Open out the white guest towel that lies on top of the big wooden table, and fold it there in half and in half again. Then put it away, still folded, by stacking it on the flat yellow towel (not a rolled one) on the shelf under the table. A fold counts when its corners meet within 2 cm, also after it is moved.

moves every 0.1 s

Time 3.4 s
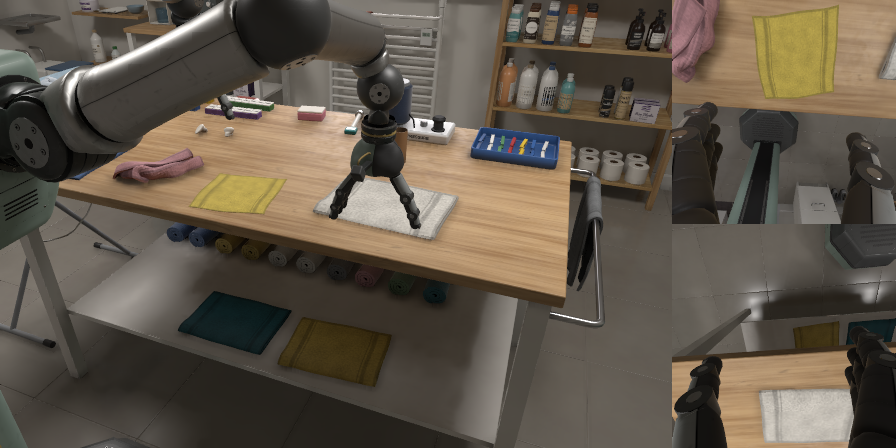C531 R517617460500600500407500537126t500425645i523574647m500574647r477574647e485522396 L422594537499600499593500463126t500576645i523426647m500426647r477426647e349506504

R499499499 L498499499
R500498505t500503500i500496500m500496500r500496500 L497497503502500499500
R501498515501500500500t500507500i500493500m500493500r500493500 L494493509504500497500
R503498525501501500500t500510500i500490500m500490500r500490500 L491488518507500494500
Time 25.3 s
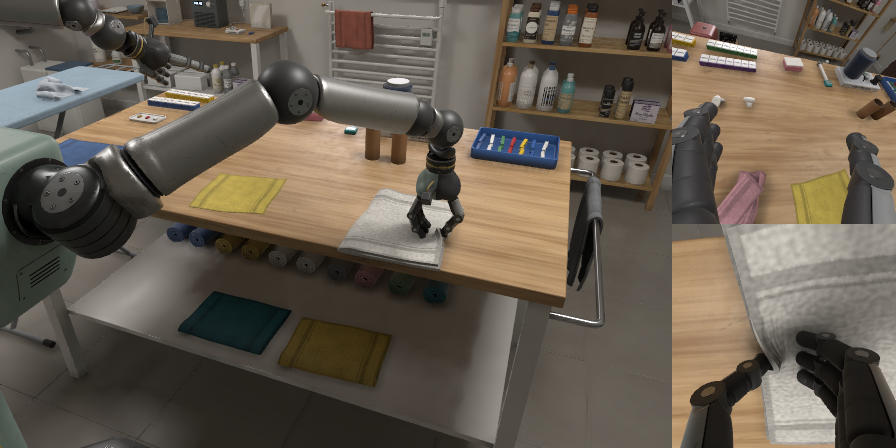C531 R553649498503600500407503536023t500478645i523521646m500519647r477519646e479559454 L399588597549555568586480454126t500576645i523426647m500426647r477426647e293533523

R494498500495500488500t500504500i500497501m500495500r500496501e494493505
R493498500494500487500t500504500i500497501m500495500r500496501e494494504
R493498500494500486500t500504500i500497501m500495500r500496500e495495504
R494498500493500485500t500504500i500496500m500495500r500495500e495496504
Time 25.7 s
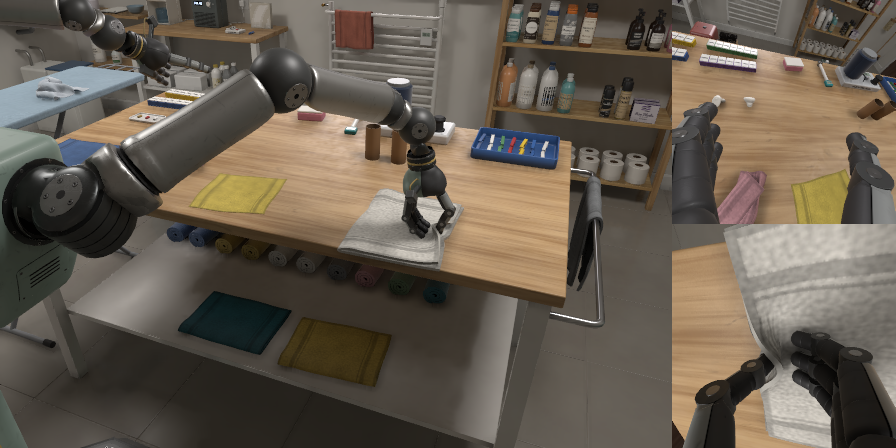C531 R551648499523597492410524535014t500483645i523516646m500514647r477515647e477555454 L399588597549555568586480454126t500576645i523426647m500426647r477426647e293533523

R494499500493500485500t500504500i500496500m500495500r500495500e497499505
R494499501494500485500t500504500i500496500m500495500r500495500e498501505
R494500501495500488500t500504500i500496500m500495500r500495500e498503505
R495500500t500504500i500496500m500495500r500495500e500504504
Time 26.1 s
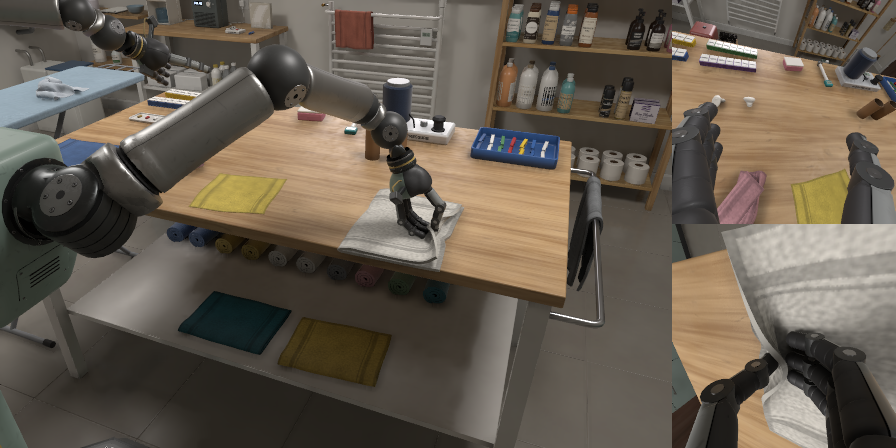C531 R549648499540590485416543532005t500486645i523511646m500509647r477509646e476554454 L399588597549555568586480454126t500576645i523426647m500426647r477426647e294533523

R497500500t500505500i500496501m500495500r500495500e501505503
R498500499t500505500i500497501m500494500r500495500e502506502
R498500499t500506499i500496500m500493499r500495500e502506502
Rt500502499i500495500m500495499r500495500
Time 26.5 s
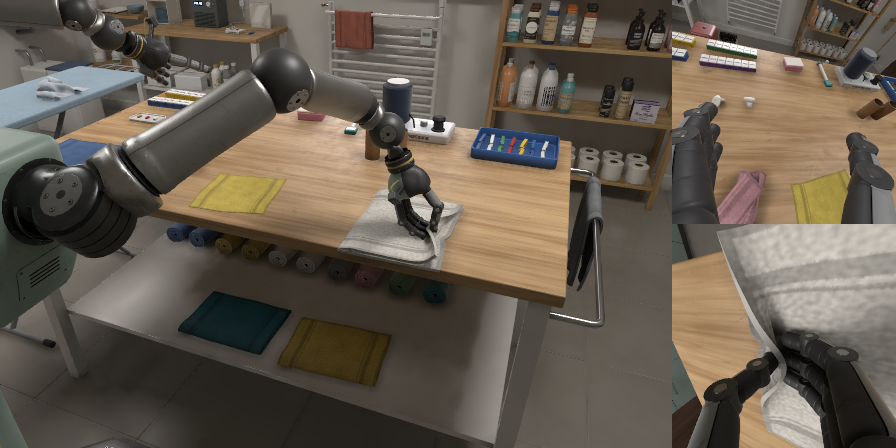C531 R548649499540590484416543533003t500486646i523507647m500507648r477503647e477555454 L399588597549555568586480454126t500576645i523426647m500426647r477426647e293533523

Ri500495500m500497499
Ri500495500m500497498
Rt500506498i500500499m500495498
R497498500500497498500t500509497i500499499m500494498r500498499
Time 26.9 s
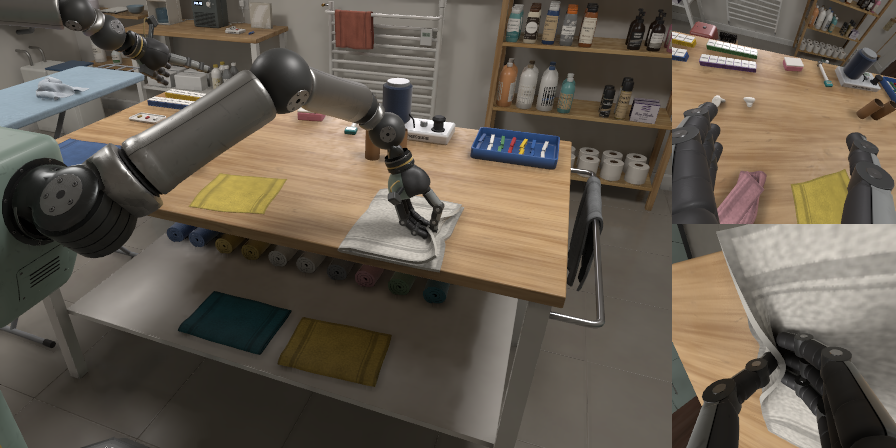C531 R548649499541590484416544532004t500486646i523503646m500507648r477501647e477555454 L399588597549555568586480454126t500576645i523426647m500426647r477426647e293533523

R492497501499492495500t500512495i500498498m500492497r500496498e503496492
R489495502498487493500t500513495e505495485
R488494502498485492500t500512495e505494483
R486494503499486493500e505495484
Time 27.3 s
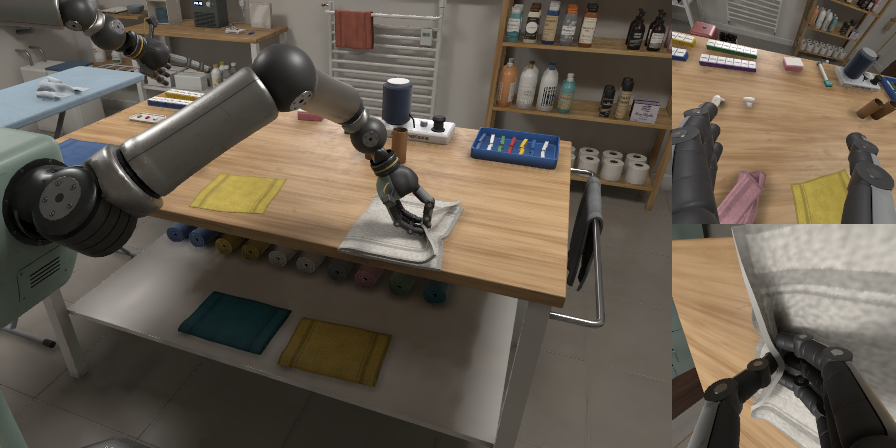C531 R544647500552585491416553515002t500487646i523501645m500507648r477498646e479552447 L399588597549555568586480454126t500576645i523426647m500426647r477426647e293533523

R484494505499488495500e506499486
R482495506499489497500e506502488
R480496507500491498500e506504490
R481497506500493499500e505504493
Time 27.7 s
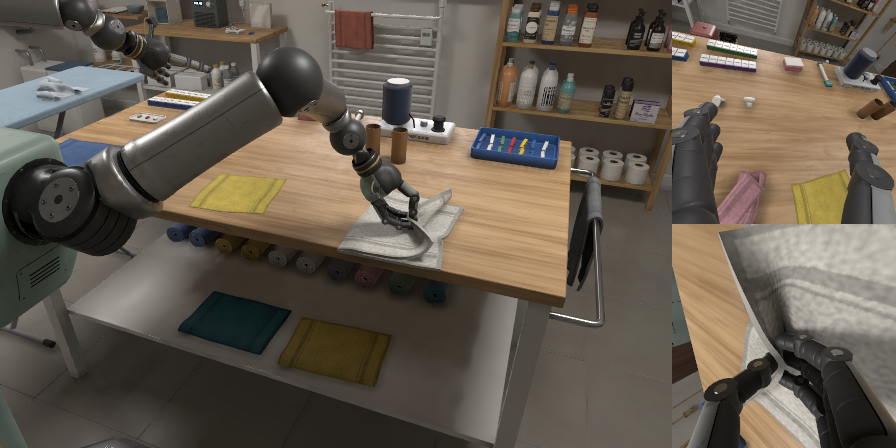C531 R537645503557582499418557501002t500488646i523501645m500508648r477498646e482551440 L399588597549555568586480454126t500576645i523426647m500426647r477426647e293533523

R482497505500493500500
R486497504500495500500
R492498502
R497499500500499500500
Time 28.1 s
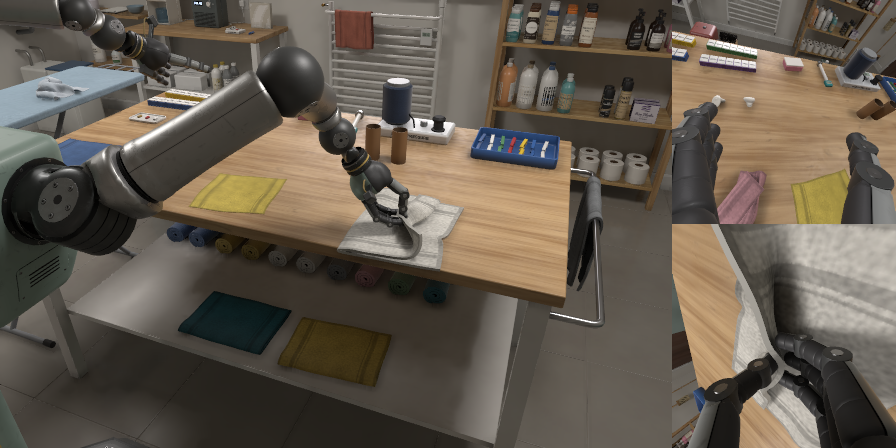C531 R532645505557582503418557496002t500488646i523501645m500508648r477498646e482551438 L399588597549555568586480454126t500576645i523426647m500426647r477426647e293533523

R499499499
hold
hold
hold
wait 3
